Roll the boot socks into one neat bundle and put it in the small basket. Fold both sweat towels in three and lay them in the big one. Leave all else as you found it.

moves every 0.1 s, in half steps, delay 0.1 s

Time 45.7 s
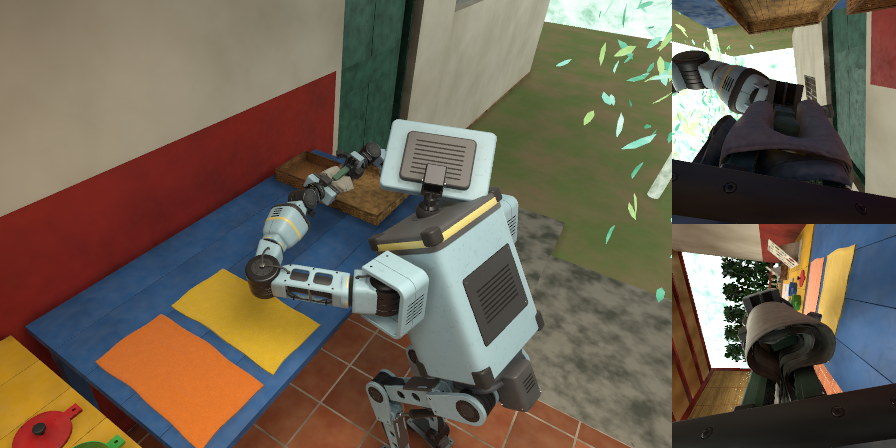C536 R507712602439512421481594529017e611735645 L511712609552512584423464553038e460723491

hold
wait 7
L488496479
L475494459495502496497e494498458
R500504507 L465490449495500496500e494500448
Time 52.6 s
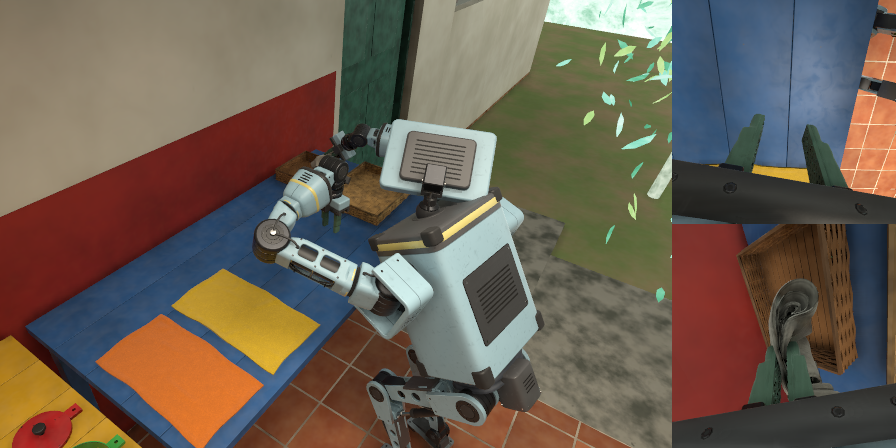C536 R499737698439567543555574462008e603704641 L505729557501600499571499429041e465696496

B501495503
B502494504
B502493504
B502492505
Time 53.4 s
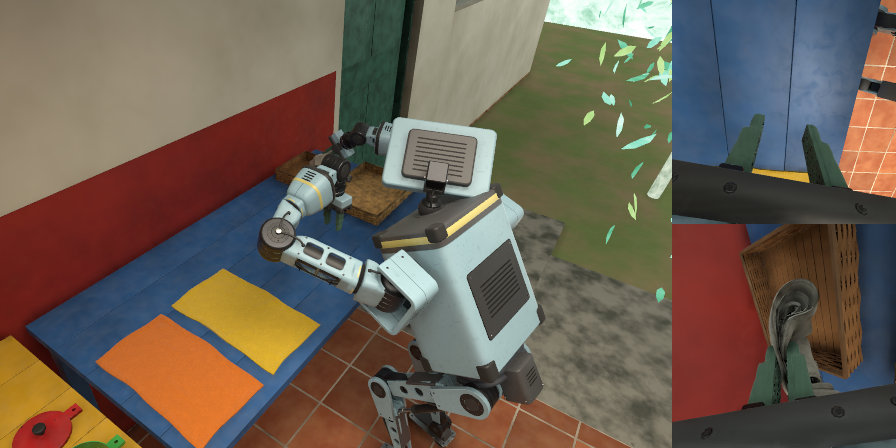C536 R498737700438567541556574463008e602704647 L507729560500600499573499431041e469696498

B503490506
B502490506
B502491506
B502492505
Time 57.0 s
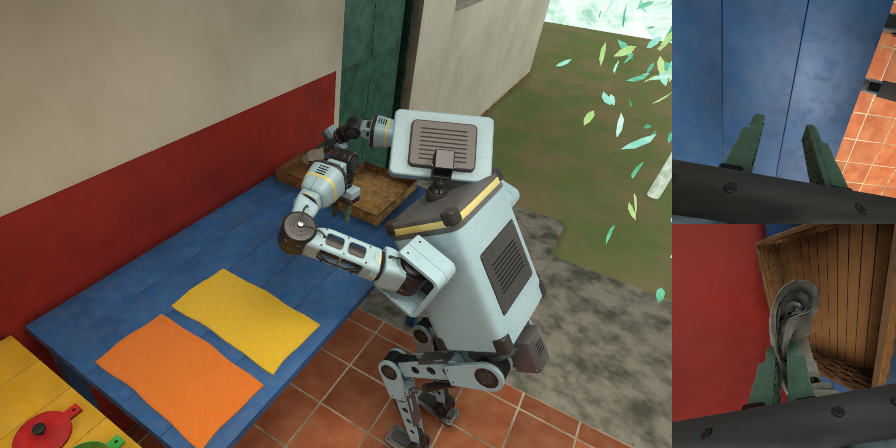C536 R489737710434567534559574469008e599704668 L513729572501600499579499439041e482696506

B502492505
B502491506
B503490506
B503490507
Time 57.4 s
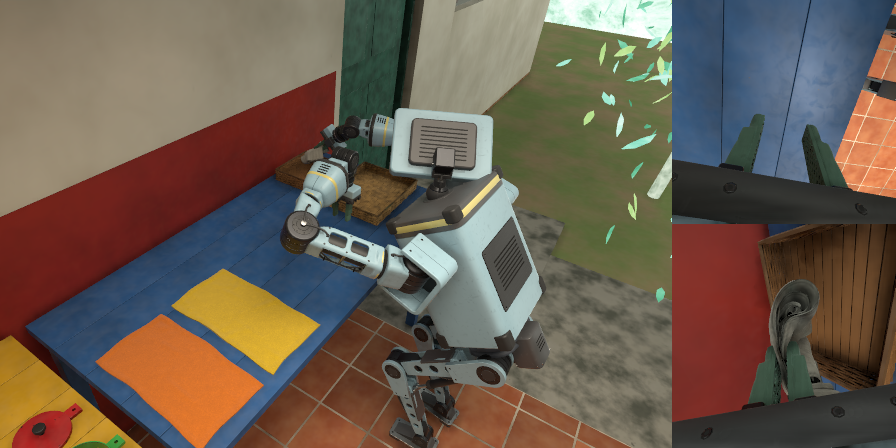C536 R488737712434567533560574470008e598704672 L514729574501600500580499441041e484696507

B503490506
B502490506
B502491506
B502492505
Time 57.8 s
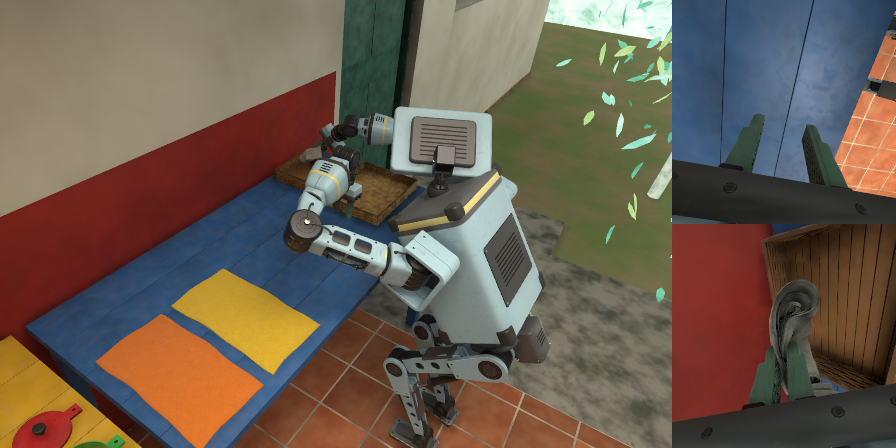C536 R486737714433567532560574471008e597704675 L515729576501600499581499442041e486696509

B502493504
B502494504
B501495503
B501496502
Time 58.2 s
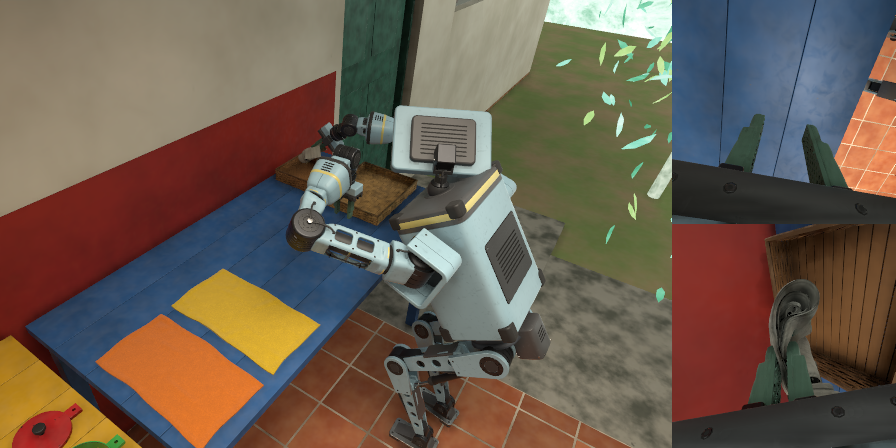C536 R485737715433567531561574472008e597704678 L516729578501600499582499443041e487696510

hold
B500499501
B500499501
B500498501
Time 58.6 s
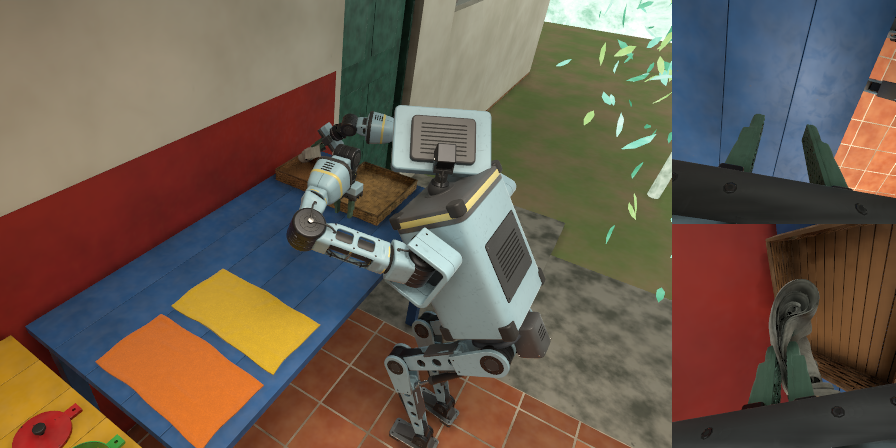C536 R485737715432567531561574472008e597704678 L516729578501600500582499443041e488696510

hold
hold
hold
hold
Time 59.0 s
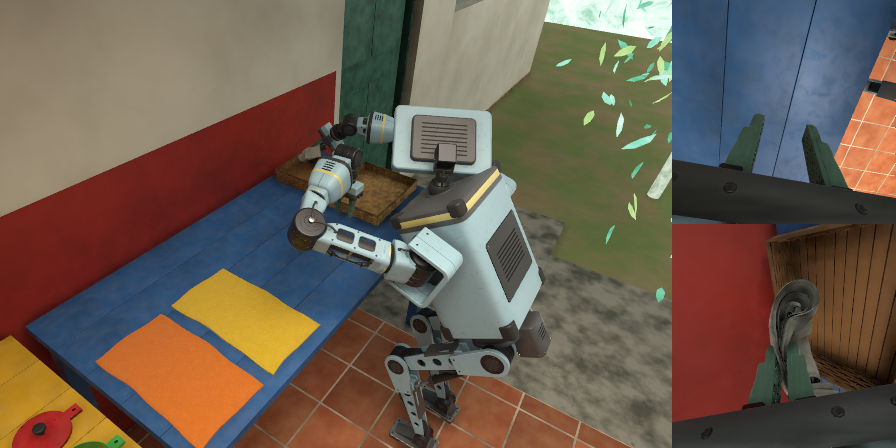C536 R485737715432567531561574472008e597704678 L516729578501600499582499443041e488696510

hold
R494528505496500492500
R486554509494500485500
R481568508492500481500
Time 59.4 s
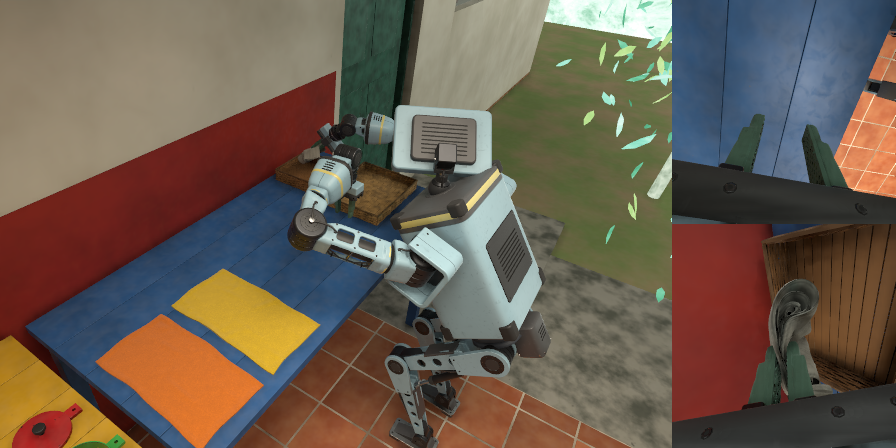C536 R484743716436571529565570470008e592707676 L516729578501600499582499443041e488696510

R484564508493500482500
R489562504494498485500
R495558504495500486500
R503552500496500489500
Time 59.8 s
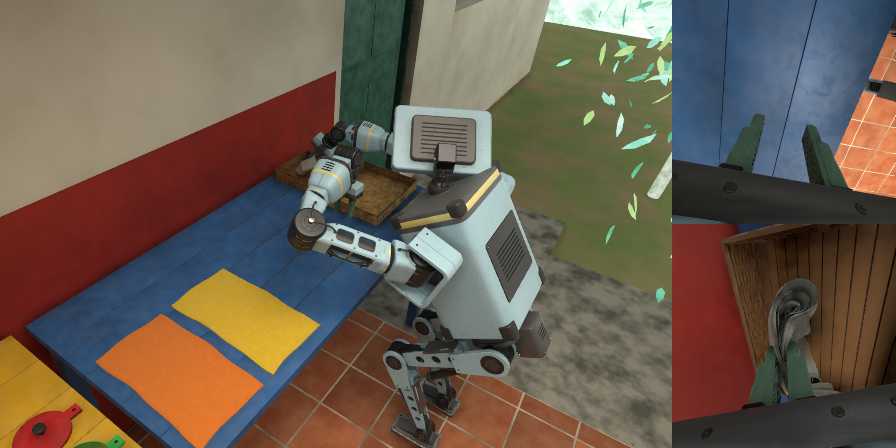C536 R481756718445579525572561468008e579715666 L516729578501600499582499443041e488696510

R508546496496500492500
R514536498
R515532494500500497500
R518526493
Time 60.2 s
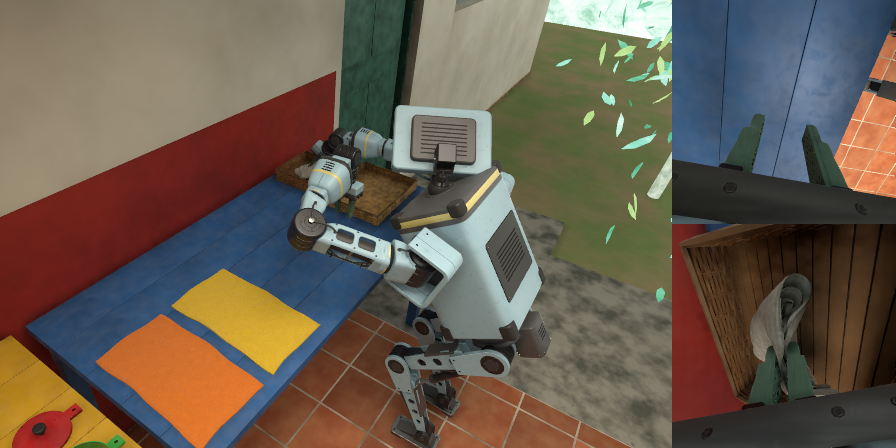C536 R484764717448582524575558467008e581718669 L516729578501600499582499443041e488696510

R516522492500500500514e533494529
R511510496
R504500498498500499528
R500492500
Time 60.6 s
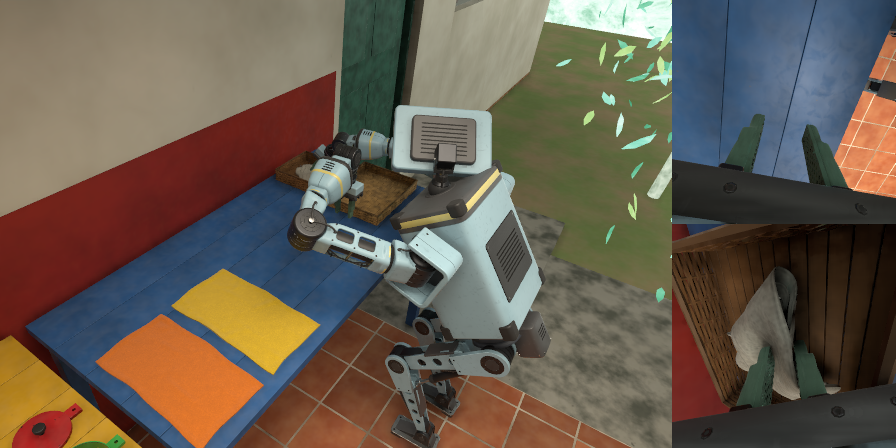C536 R486767716448582524575557467036e585717672 L516729578501600499582499443041e488696510

R500492500
hold
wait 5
R502500501
hold
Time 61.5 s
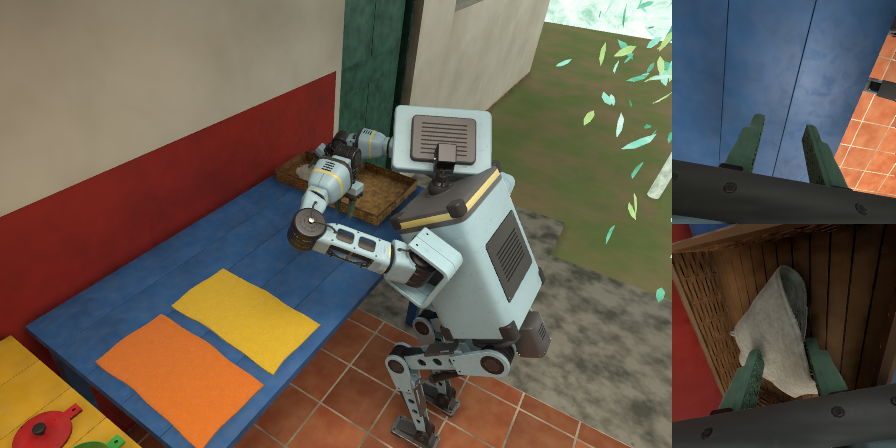C536 R486766716448582523575557466044e585717672 L516729578501600499582499443041e488696510

hold
hold
R512484494500500497505
R524468488498500496500
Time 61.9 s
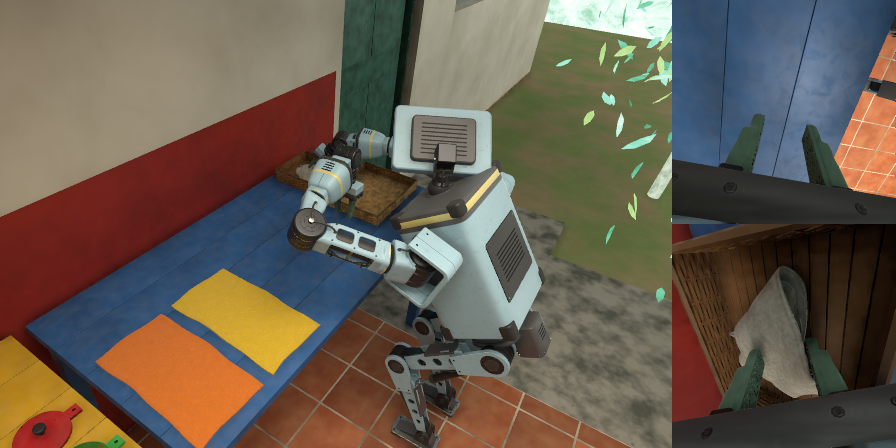C536 R487765715449583523575556466049e587716673 L516729578501600499582499443041e488696510

R531458488498500496500
R532460487498500496500
R531452486498500493500
R532442484496500492500
